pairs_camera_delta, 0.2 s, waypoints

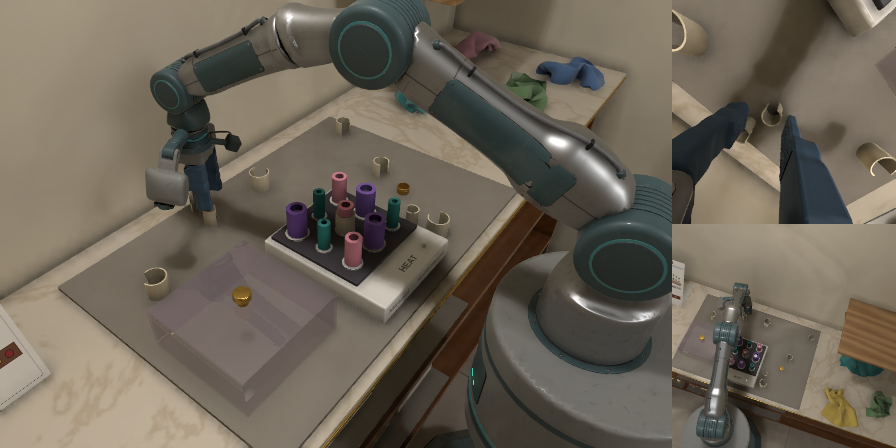R -258 -43 1049, -1 76 65, -15 65 -75, 45. Camera 727, 1 -76 -65

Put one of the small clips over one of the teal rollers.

position x=+1 y=+4 z=+3
